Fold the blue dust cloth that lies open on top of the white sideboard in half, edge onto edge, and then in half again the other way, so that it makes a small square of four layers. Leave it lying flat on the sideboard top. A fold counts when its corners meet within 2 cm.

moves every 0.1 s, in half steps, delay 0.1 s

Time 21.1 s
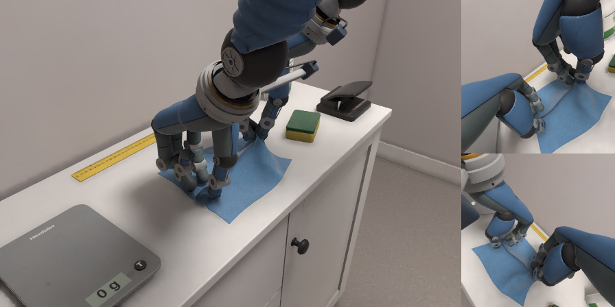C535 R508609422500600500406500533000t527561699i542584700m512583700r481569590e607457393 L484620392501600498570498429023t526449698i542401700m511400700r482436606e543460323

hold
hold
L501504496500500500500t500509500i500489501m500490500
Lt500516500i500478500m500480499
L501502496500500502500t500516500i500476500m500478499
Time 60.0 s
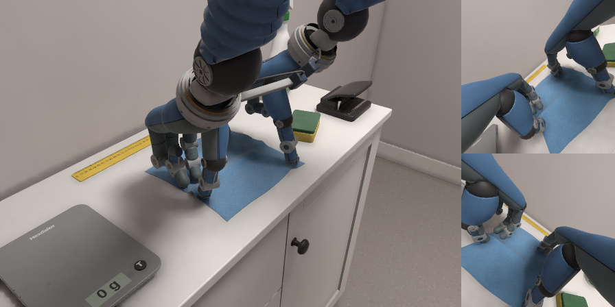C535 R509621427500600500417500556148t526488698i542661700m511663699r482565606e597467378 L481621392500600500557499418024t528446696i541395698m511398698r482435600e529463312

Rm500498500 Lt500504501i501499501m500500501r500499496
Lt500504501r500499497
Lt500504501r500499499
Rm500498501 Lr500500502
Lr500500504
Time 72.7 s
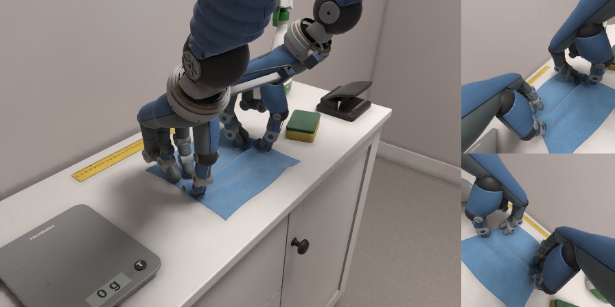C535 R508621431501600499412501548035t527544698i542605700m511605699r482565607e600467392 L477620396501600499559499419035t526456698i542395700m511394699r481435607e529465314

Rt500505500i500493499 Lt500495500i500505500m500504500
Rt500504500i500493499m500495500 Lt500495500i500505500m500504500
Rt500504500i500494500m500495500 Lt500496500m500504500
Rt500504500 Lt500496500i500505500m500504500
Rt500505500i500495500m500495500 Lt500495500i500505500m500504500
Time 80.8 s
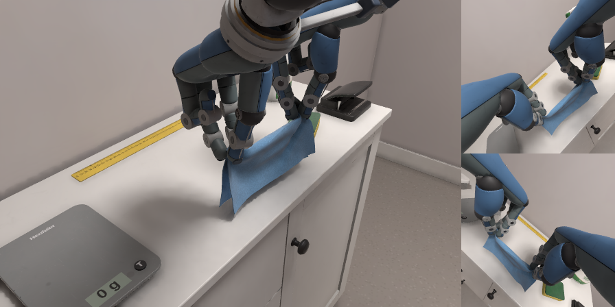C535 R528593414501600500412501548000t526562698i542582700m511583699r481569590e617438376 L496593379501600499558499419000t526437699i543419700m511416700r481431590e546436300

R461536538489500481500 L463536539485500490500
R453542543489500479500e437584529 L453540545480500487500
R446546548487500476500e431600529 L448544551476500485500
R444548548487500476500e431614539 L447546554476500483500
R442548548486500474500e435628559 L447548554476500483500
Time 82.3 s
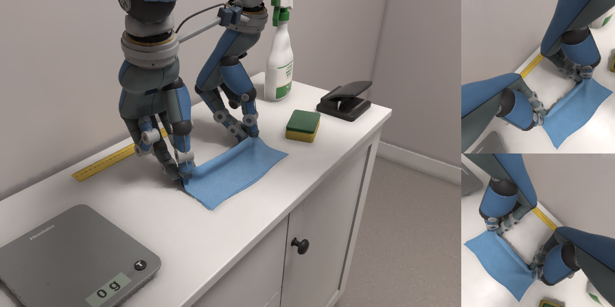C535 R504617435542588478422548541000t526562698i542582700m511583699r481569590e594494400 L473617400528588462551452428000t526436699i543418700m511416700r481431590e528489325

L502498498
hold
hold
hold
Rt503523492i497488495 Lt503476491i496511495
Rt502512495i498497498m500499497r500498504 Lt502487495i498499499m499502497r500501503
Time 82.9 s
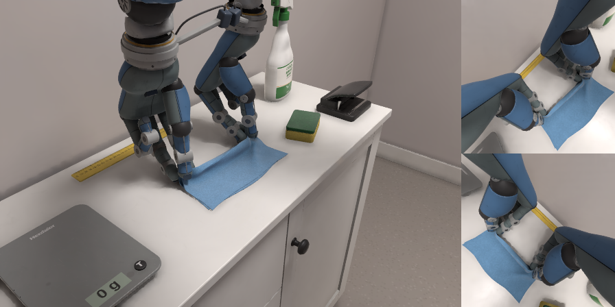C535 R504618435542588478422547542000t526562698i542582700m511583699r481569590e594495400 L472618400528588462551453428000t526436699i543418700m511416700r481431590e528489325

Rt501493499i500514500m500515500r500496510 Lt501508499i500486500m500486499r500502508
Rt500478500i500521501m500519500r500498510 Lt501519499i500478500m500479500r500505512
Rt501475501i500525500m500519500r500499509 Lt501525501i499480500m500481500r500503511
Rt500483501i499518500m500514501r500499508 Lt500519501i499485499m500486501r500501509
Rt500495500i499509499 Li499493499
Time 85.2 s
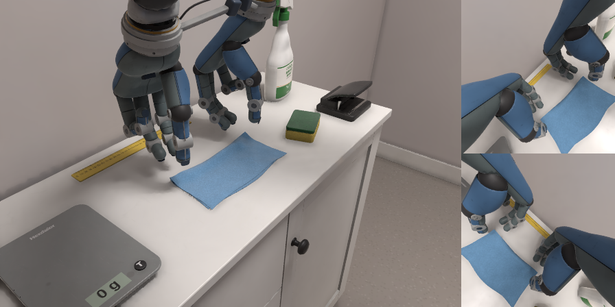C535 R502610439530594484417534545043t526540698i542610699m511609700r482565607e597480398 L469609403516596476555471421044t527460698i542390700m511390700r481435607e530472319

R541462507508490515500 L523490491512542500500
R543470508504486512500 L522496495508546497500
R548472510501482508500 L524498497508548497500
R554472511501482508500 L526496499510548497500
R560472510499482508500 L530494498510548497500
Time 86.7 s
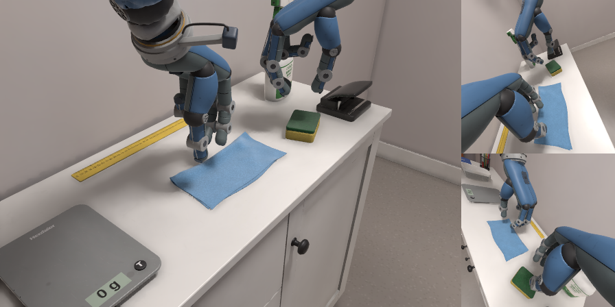C535 R535596447507600499402507517043t526540698i542610699m511609700r482565607e640448426 L485606405500600492470492405044t527460698i542390700m511390700r481435607e505485293

R589492518499484504500 L538498515508538497500
R583494515499486504500 L534498514506534497500
R575496514498488502500 L532498514506530497500
R564496512498490502500 L528498510504524497500
R556498511500492500500 L523500509504520499500
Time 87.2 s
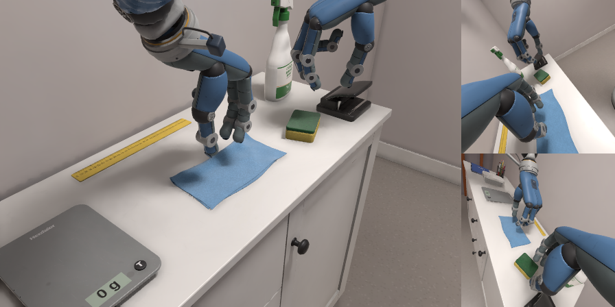C535 R552594451501600500400501506043t526540698i542610699m511609700r482565607e661449439 L492606408499600497445497417044t527460698i542390700m511390700r481435607e503493295

R545498506500494500500 L517498506504516499500
R533498506500496500500 L513498504504512499500
R520496501
hold
hold
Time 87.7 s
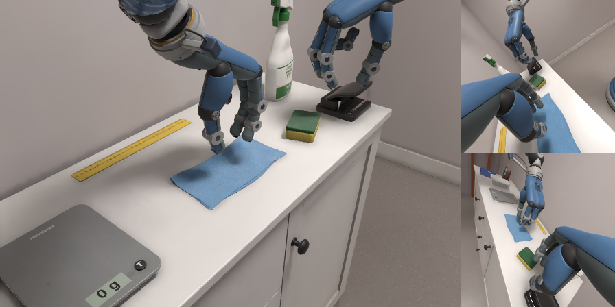C535 R562594454499600500400499501043t526540698i542610699m511609700r482565607e672451444 L496607411499600500434500425044t527460698i542390700m511390700r481435607e504496297

hold
hold
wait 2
R499496496 L501496494
hold
hold
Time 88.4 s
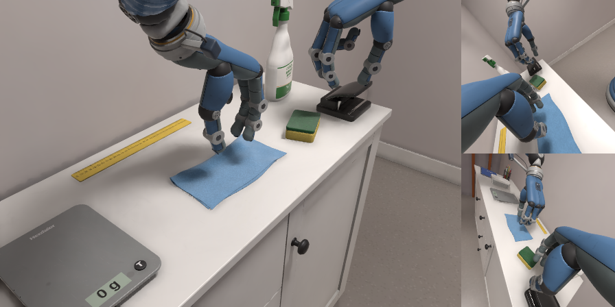C535 R562594454500600500400500501043t526540698i542610699m511609700r482565607e672451444 L496606411500600500434500425044t527460698i542390700m511390700r481435607e504496297

hold
hold
L503506496t500496500i500506500m500504500
L505518495498500500500t500490500m500505500
L507534495t500495500i500507500m500505500
L509546495t500496500i500506500m500505500
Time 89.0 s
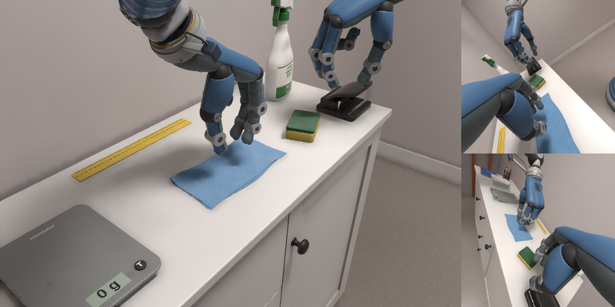C535 R562594454500600500400500501043t526540698i542610699m511609700r482565607e672451444 L496608411500600500434500425034t527454698i542395700m511394700r481435607e504497297

L507552495498500500500t500501500i500502500m500501500
L505552495t500495499i499503499m500503499r500500498
L504544497t500498500i500501500m500503500r500500499
L503538496t500496499i499504499m500503499r500500499
L501528496t500491497i499506498m500505498r500499496
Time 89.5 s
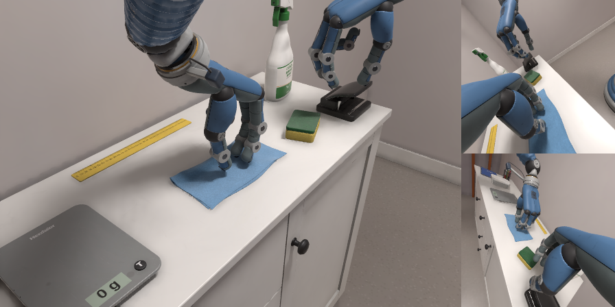C535 R562594454500600500400500501043t526540698i542610699m511609700r482565607e672451444 L497618410500600498434499425025t527451698i542400700m511399699r481435606e504503300

L499518496t500499500i500501500m500501500r500500501
Lt500496500i500501500m500502500r500500498
Lt500494499i500502500m500503500r500500495
R499498496 Lt500493499r500500495
Lt500498499i500501500m500501500r500500495
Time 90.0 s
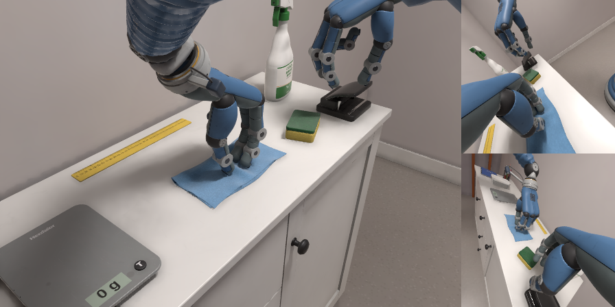C535 R562594453500600500400500501043t526540698i542610699m511609700r482565607e672451444 L498621411500600499434499425012t527443696i541406698m511404698r481435601e504505300

Lt500502501r500499496
Lt500504501i500499501m500499501r500499496
Lt500504501i501498501r500499497
L499506494t500502501i500499501r500499500
L499508494t500494499i500502500m500503500r500500502
L501510494t501485496i499506498m500507498r500500501
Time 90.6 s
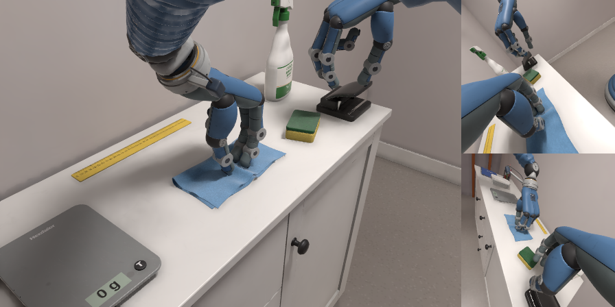C535 R562594453500600500400500501043t526540698i542610699m511609700r482565607e671451444 L498621411500600499434499425014t527445697i541407699m511405698r481434595e504505300

Lt502480493i499509497m499510496r500499498
Lt502484495i499508498r500499496
Lr500499496
Lm500504499r500499496
Lt501487496i499507498m500505499
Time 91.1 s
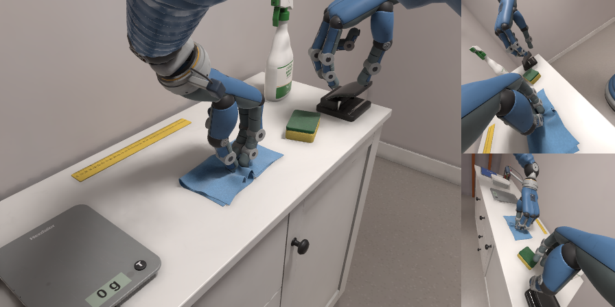C535 R562594453500600500400500501043t526540698i542610699m511609700r482565607e671451444 L498621411500600499434499425000t528434694i541412697m510412696r481433593e504505300

Lr500499498
Lt501486495i499508498
Lm500505498
Li499509498
Lt501485495
Lm500505498
Lt501484494i498508497m500505498
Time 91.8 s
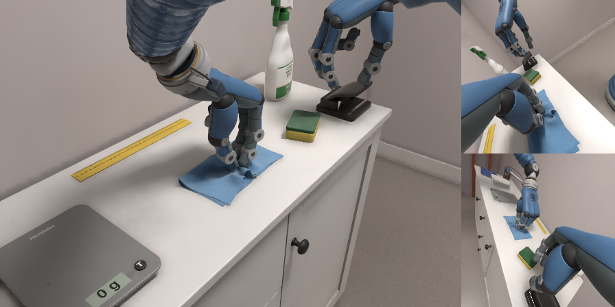C535 R562594453500600500400500501043t526540698i542610699m511609700r482565607e671451444 L498621411500600499434499425000t528435695i541413698m510414696r481431590e504505300

Li498509497m500506498
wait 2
L501502492t501486495i499507497m499503498r500500501
L501492492t500499499i500497500m500494501r500502506
L499486492t499516502i500484501m500482503r500502508
L499482496t499524503i500479502m501480503r500505512
Li500482501m500484502r500503511
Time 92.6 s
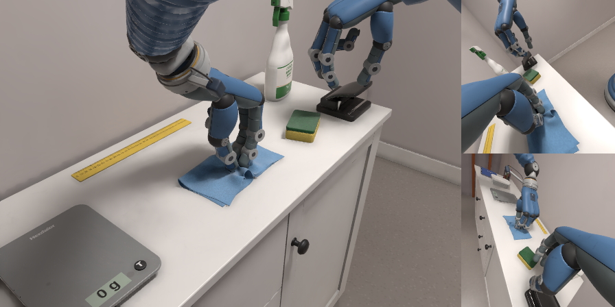C535 R562595453500600500400500501043t526540698i542610699m511609700r482565607e671451444 L497621410500600499434499425002t527437695i541409699m511408698r481433595e504504300

Li500492500r500501508
hold
L501496496
hold
hold
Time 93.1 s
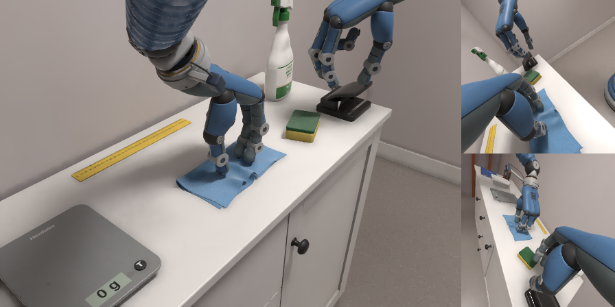C535 R562594453500600500400500501043t526540698i542610699m511609700r482565607e671451443 L497619410500600499434499425041t527458698i541392699m511392700r481435607e504503300

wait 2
L502502498
L502506498
L501516496
L501520496
L499516496
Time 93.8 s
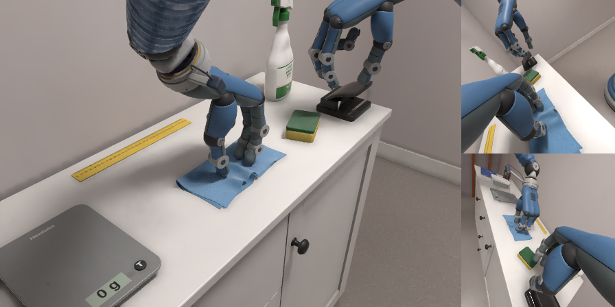C535 R562594453500600500400500501043t526540698i542610699m511609700r482565607e671451444 L498620410500600498434499425041t527458698i541392699m511392700r481435607e504504300

hold
hold
Lm501499501
Li501500501
hold
Lt499494500i500503501m500503501
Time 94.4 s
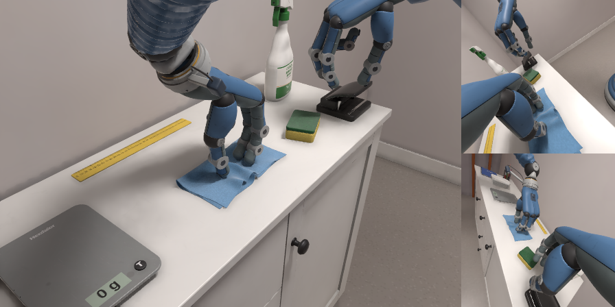C535 R562594453500600500400500501043t526540698i542610699m511609700r482565607e671451444 L497620411500600499434499425040t527459698i542392699m511393699r481435607e504505300

Li500505500m500505500
Lt500494500i500506500
Lt500494500i500507500m500505500
Lt500495500i500506500m500505500
Lt500494500i500506500m500505500
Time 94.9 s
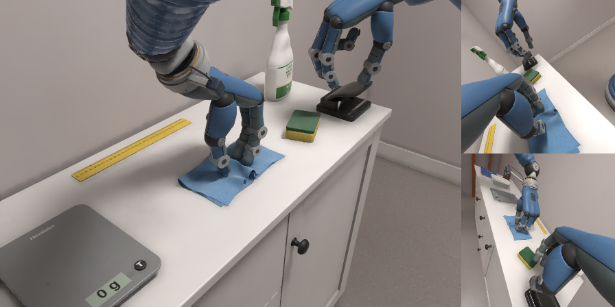C535 R562594453500600500400500501043t526540698i542610699m511609700r482565607e671451444 L497620411500600499434499425029t526453698i542399700m512398699r481435607e504505300

Lt500494500i500506500m500505500
Lt500494499i500506500m500505500
Lt500493499i500506500m500505500
Lt501494500i500506500m500505500
Li500505500m500505500
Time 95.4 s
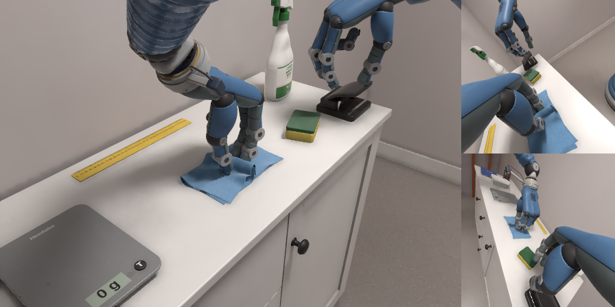C535 R562594453500600500400500501043t526540698i542610699m511609700r482565607e671451444 L497620411500600499434499425012t526445698i542409700m512407699r481435607e504505301

Lt500496500i500505500m500505500
Lt500494500i500505500m500505500
Lt500499500i500506500m499505500
Lt500497499i500502499m499501499
Lt501487496i498506497m499506497r500500498
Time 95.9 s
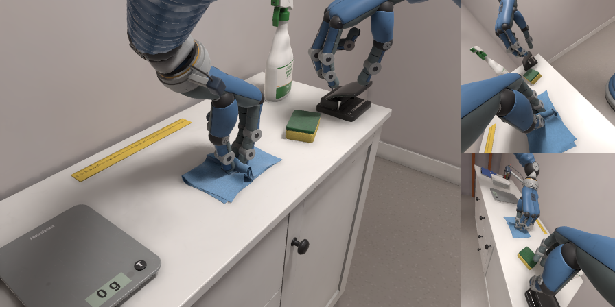C535 R562594453500600500400500501043t526540698i542610699m511609700r482565607e671451444 L497620411500600499434499425002t526442699i542416701m512412700r481435607e504505300

Lt502477493i497510496m499510496r500500495
Lt503471490i496513495m499513494
Lm499512495r500500495
Li497513495r500500495
hold
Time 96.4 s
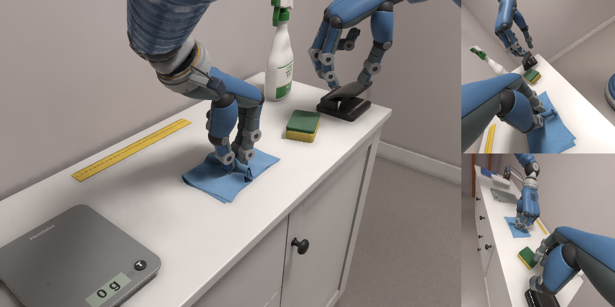C535 R562594453500600500400500501043t526540698i542610699m511609700r482565607e671451444 L497620411499600499434499425000t526441698i541417700m511414699r481435602e504505300

Lr500499496
Lr500499496
Lr500499496
Lr500499496
Lr500499497
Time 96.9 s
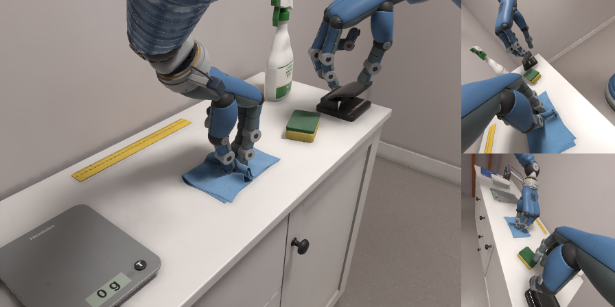C535 R562594453500600500400500501043t526540698i542610699m511609700r482565607e671451444 L497620411500600499434499425000t526441698i542417700m511414699r481434594e504505300

Lr500498497
Lr500498498
Lr500498499
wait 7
L503502492
L501488492502500498500
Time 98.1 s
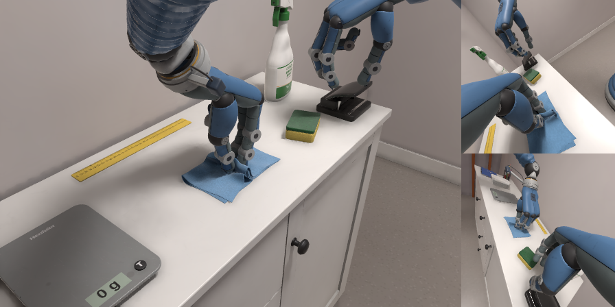C535 R562594453500600500400500501043t526540698i542610699m511609700r482565607e671451444 L497620411500600499434499425000t526441698i542417700m511414699r481431590e504505300

L499474490
L497460490
L497452490
L496454488
L490450485
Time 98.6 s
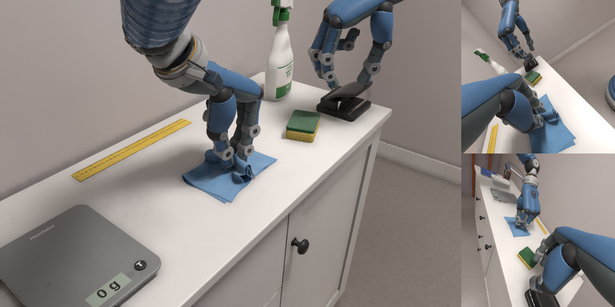C535 R562594453500600500400500501043t526540698i542610699m511609700r482565607e671451443 L497616410500600500434500425000t526440698i542417700m511414699r481431590e503502298

L483446478
L474440469
L468436460
L463438452
L459438451
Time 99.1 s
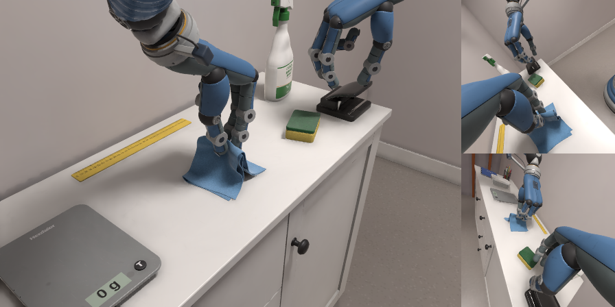C535 R562594453500600500400500501043t526540698i542610699m511609700r482565607e671451444 L493606406500600500434500425000t526440698i542417700m511414699r481431590e502495293

L461444453
L466448458
L473458465
L480468474
L488480483
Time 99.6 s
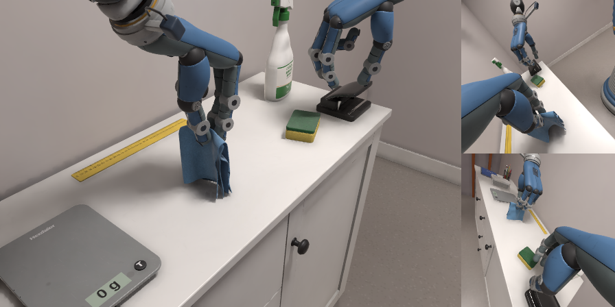C535 R562594453500600500400500501043t526540698i542610699m511609700r482565607e672451444 L486595398500600500434501425000t526440698i542417700m511414699r481431590e500489285

hold
hold
hold
R502496498
hold
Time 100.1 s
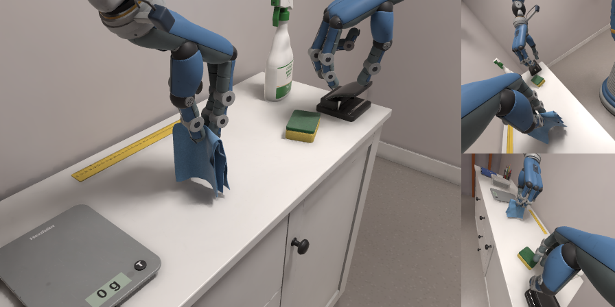C535 R562594453500600500400500501043t526540698i542610699m511609700r482565607e671451444 L484593396501600500434500425000t526440698i542417700m511414699r481431590e500488284

hold
hold
hold
hold
hold
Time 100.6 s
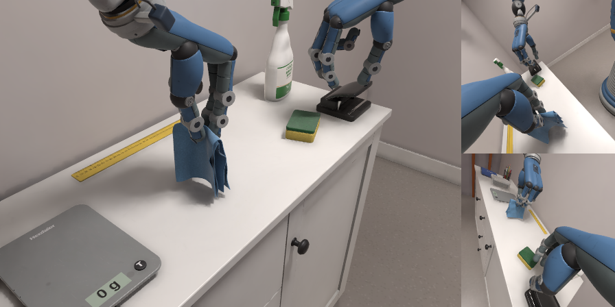C535 R562594453500600500400500501043t526540698i542610699m511609700r482565607e672451444 L484593396501600500434500425000t526440698i542417700m511414699r481431590e500488284

hold
hold
hold
hold
hold
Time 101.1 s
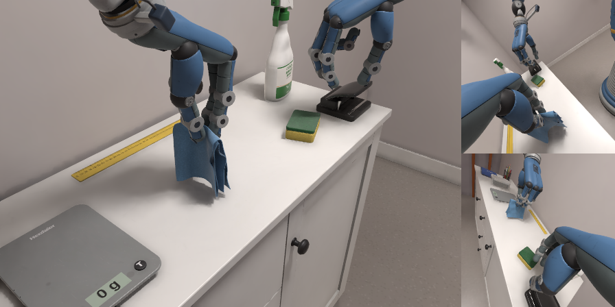C535 R562594453500600500400500501043t526540698i542610699m511609700r482565607e672451444 L484593396501600500434500425000t526440698i542417700m511414699r481431590e500488284

hold
hold
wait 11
L504498499497500504500
L509500505493500507500
L516502512487500512500
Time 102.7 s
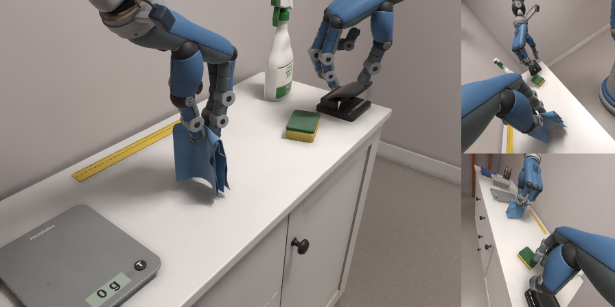C535 R562594453500600500400500501043t526540698i542610699m511609700r482565607e672451444 L484593396500600499434500425000t526440698i542417700m511414699r481431590e500488284

L521506519484500516500
L528512529479500521500
L537522537475500524500
L548534546473502526500
L554544553473502526500
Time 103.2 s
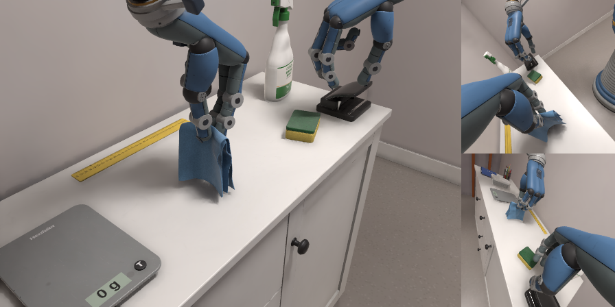C535 R562594453500600500400500501043t526540698i542610699m511609700r482565607e671451443 L488596400491599487435484426000t526440698i542417700m511414699r481431590e507483296

L556550557475502525500
L554552555477500523500
L554552555481500523500
L553554551483500520500
L549552548488502518500
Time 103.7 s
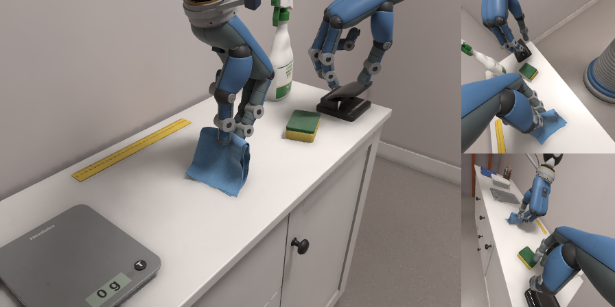C535 R562594454500600500400500501043t526540698i542610699m511609700r482565607e671450443 L497606410476592469439461431000t526440698i542417700m511414699r481431590e522487319

L546548542492502513500
L537540535495502509500
L532534530497502506500
L523526521
L518520514499500504500
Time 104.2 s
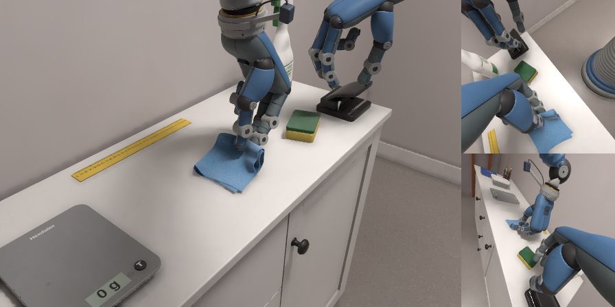C535 R562594453500600500400500501043t526540698i542610699m511609700r482565607e671450443 L505615419469587462442451435000t526440698i542417700m511414699r481431590e534497333

L511510507
hold
hold
hold
hold
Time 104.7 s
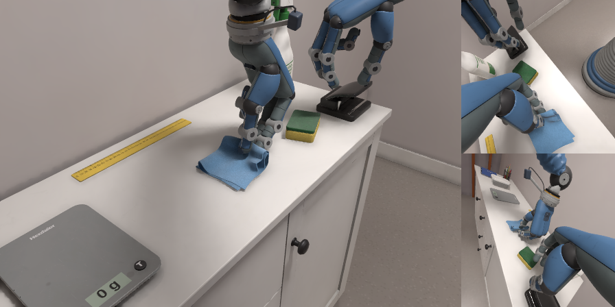C535 R562594453500600500400500501043t526540698i542610699m511609700r482565607e671450443 L507618421467586461443449435000t526440698i542417700m511414699r481431590e537500336

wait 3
Lt503473491i497512496m499510495
Lt502487495i499500499m500499498r500502504
Lt501511499i500480500m500484499r500504510
Lt501523500i500475500m500475501r500501511
Lt500531501i499476500m500479501r500501509
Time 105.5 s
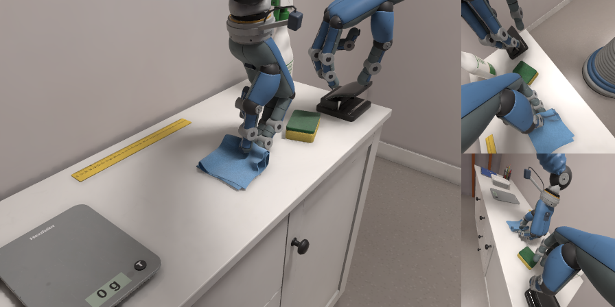C535 R562594453500600500400500501043t526540698i542610699m511609700r482565607e671450443 L507618421467586462443450435002t526439697i542412700m511409698r481433595e537500336

Lt500520501i500483500m500483501r500501508
Lt500507500i500486500m500489501r500502505
Li501487500m501491501
Li501488501m501492501
Li501489501
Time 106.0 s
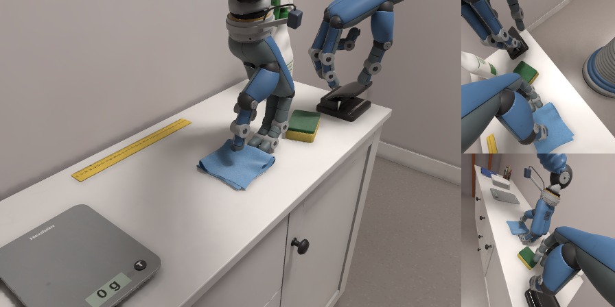C535 R562594453500600500400500501043t526540698i542610699m511609700r482565607e671450443 L506617421467586462443450435055t527467698i541388699m511386699r481435606e537500335

Lm500493501e501538504
Li501490501e494544501
Le488550498
Li501490502e485554496
Lm500495502e483560496
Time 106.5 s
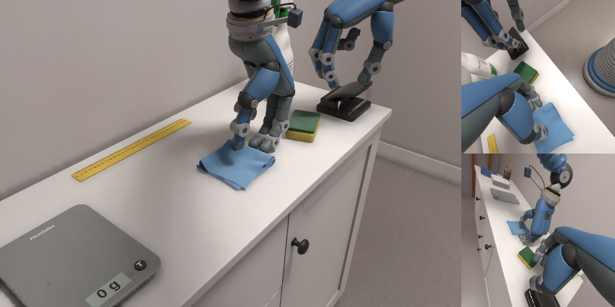C535 R562594453500600500400500501043t526540698i542610699m511609700r482565607e671451443 L506617421467587462443450435058t527467698i541385699m511383699r481436606e535501334

Le485558494
Lm500496502e485562494
Le490562499
Li501490502m500497502e492562497
Le496562503
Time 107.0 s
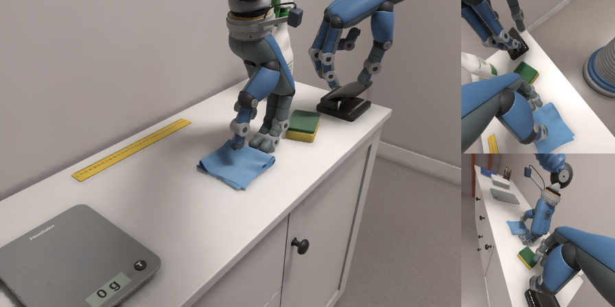C535 R562594453500600500400500501043t526540698i542610699m511609700r482565607e671451443 L506616421467587462443450435058t527467698i541384699m511382700r481436606e530506331

Lm500497501e496564501
L503510494i502490501e500562502
L505508495i502489501e505554509
L508508497m500498500
L510504501
